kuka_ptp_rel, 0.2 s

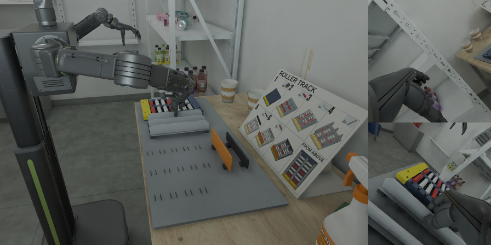R joints 92 45 -114 95 123 -41 -57, 499 -122 55, 0 0 -100, 6 100 0, 0, tips 12 36 104, 20 46 105, 5 46 106, -8 33 51, -18 33 46. L joints 132 116 -103 130 78 -68 16, 390 441 280, 31 0 -95, -95 0 -31, 81, tips 13 10 103, 18 -89 104, 3 -90 105, -11 -90 102, -24 -88 86. Torso joints 787. Base. Camera 252 -1100 541, 25 85 -46, 96 -28 0

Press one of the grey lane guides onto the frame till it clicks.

R: PTP_REL {A1 1.47, A2 -0.30, A3 0.42, A4 0.65, A5 -0.11, A6 -0.87, A7 1.75}
R: GRIP(0.4)
R: SET_ring({ring_x 0.0, ring_y -0.1, ring_z -1.4})
R: SET_little({little_x 0.0, little_y 0.2, little_z -1.1})
